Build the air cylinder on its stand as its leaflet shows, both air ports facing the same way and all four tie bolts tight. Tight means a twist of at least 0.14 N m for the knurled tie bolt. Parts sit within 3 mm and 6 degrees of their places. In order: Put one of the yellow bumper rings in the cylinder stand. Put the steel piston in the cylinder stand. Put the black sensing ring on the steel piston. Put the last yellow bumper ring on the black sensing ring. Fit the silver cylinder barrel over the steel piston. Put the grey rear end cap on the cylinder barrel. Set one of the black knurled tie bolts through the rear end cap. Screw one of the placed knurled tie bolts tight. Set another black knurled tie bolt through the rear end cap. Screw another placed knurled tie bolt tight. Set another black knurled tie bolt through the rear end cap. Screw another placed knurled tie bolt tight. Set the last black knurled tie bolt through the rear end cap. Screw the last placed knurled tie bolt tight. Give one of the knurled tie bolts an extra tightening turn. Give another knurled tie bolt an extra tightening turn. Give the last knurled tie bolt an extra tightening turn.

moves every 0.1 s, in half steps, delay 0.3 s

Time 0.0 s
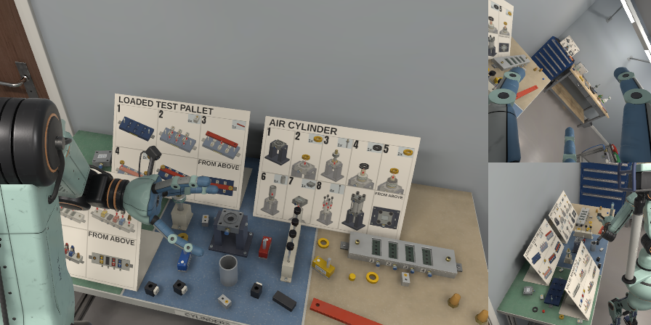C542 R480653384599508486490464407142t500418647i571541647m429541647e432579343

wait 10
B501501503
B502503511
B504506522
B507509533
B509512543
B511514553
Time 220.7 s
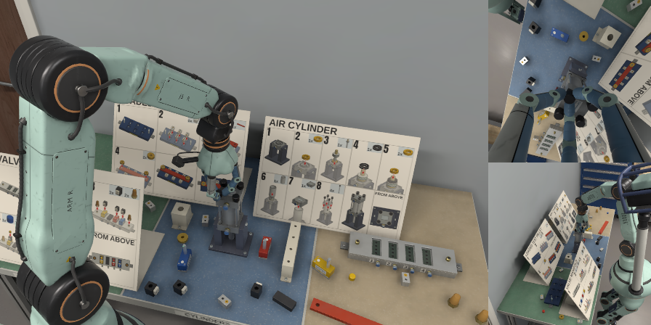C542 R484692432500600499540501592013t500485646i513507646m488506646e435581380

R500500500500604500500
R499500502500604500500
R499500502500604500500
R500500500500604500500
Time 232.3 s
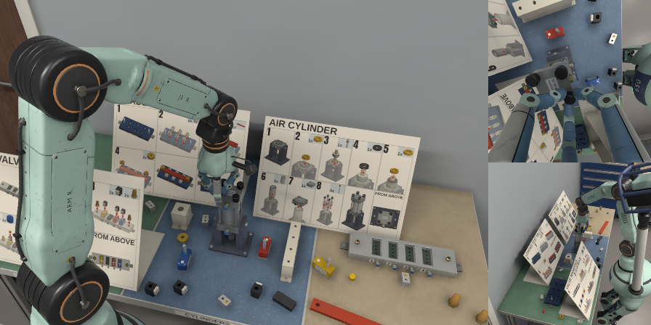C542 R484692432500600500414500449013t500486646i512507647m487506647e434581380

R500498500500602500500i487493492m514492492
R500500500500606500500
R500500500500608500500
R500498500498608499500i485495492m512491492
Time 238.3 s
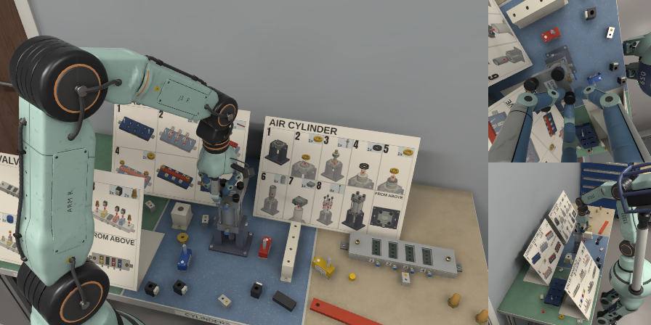C542 R484692432500600500411500454017t500484647i514508647m485508647e435581380

R500500500500500500500t500510495i488492493m513493493
Rt500512494i485491491m515492491
R500500500500508500500i486491491
R500500500500546500500
R500498500500586500500t500510495
R500498500500604500500i486492492
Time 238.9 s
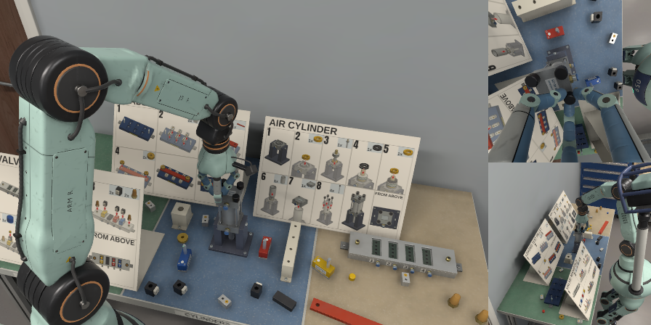C542 R484692432500600500414500449013t500486646i512507647m487507647e435581380

R500498500498608499500
R500498500498608499500
R500498500500606500500
R500498500501608498500
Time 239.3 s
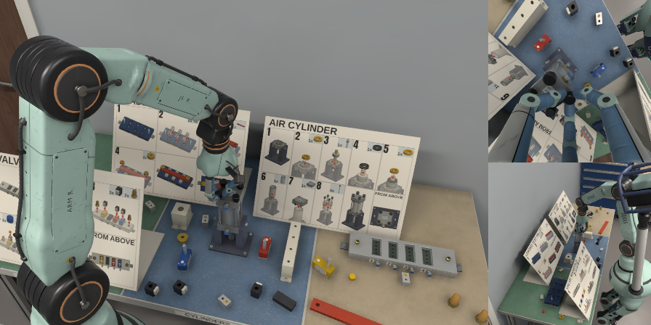C542 R484692432500600500400500501012t500486646i513507647m488507646e435581380

R500500500498608499500
R500498500500608500500
R500498500500608500500
R500498500500608500500
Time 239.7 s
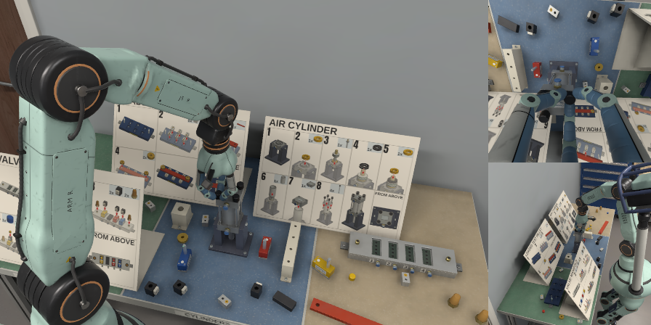C542 R484692432500600500432500573012t500486646i513507647m488507646e435581380

R500498500498608499500i485493492m513492493
R500498500498608499500
R500500500501608498500
R500500500501608498500
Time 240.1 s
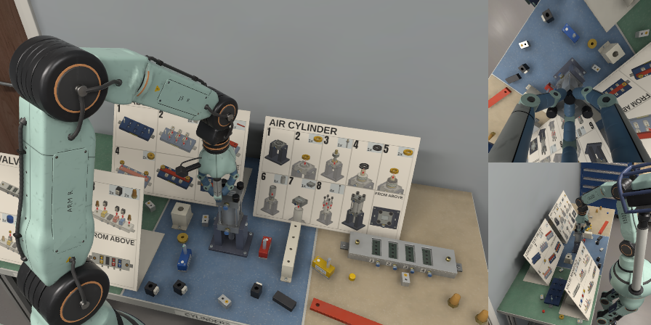C542 R484692432500600500508500600012t500486646i513506647m488507646e435581380

R500498500500608500500
R502498501500608500500
R500500500500608500500
R500500500500608500500
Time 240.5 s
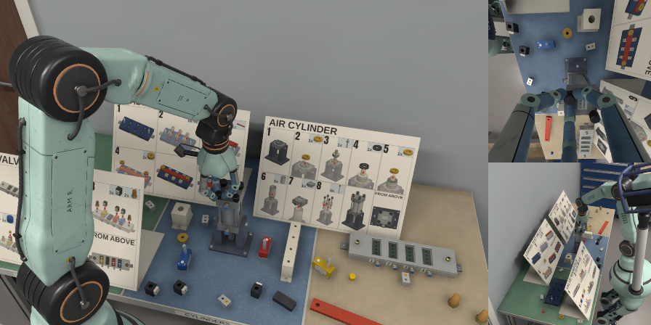C542 R484692432500600500578500562012t500486646i513507647m487507647e435581380

R500498500498608499500
R500498500498606499500
R500500500501608498500
R500500500501608498500
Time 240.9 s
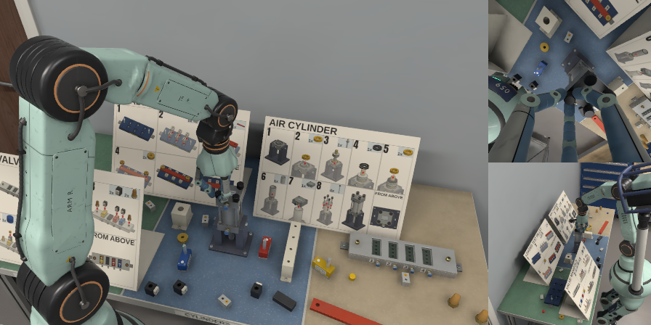C542 R484692432500600500597500475012t500486646i513507647m487507647e435581380

R500498500500608500500
R500498500498608499500
R500500500498608499500
R500500500500608500500t500511495i485494492m513491492
